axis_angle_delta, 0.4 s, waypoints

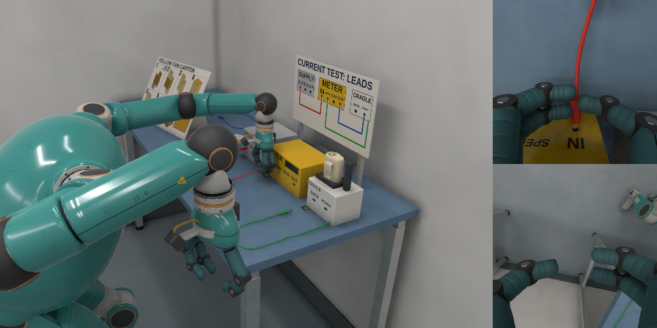R 268 -533 203, 0 0 -100, -43 90 0, 33, tips 0 -26 130, 12 24 131, -12 24 131. L 609 130 35, -4 0 -100, -10 99 0, 2, tips 0 12 129, 12 -7 131, -12 -9 131. Base. Camera 137 -1042 668, 30 85 -43, 94 -33 1

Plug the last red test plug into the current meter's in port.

right position: 0.0 0.0 0.0; gripper: 3.3; thumb: 0.0 0.0 0.0; index: 0.0 0.1 0.0; middle: 0.0 0.1 0.0
left position: 0.7 0.0 -0.2; rotation: 0.01 -1.00 0.00 0.7; gripper: 0.0; thumb: 0.0 -1.9 -1.4; index: 0.0 1.6 -1.1; middle: 0.0 1.8 -1.1
